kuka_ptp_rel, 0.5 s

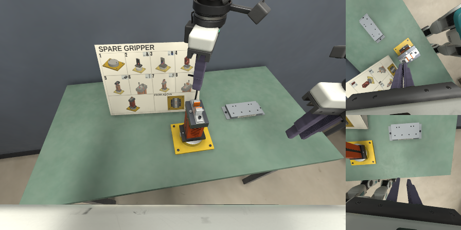R joints 97 83 -90 128 -85 95 -131, 335 -349 1003, 0 0 -100, -6 -100 0, 24. L joints 118 -5 -110 68 -55 82 136, 462 -72 1069, 0 0 -100, -94 34 0, 4. Torso joints 400. Base. Head 0 54. Camera 143 0 1359, 58 0 -81, 0 -100 0

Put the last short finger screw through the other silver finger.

L: PTP_REL {A1 -0.13, A2 -0.23, A3 -0.15, A4 0.32, A5 -0.25, A6 -0.46, A7 0.76}
L: GRIP(0.0)
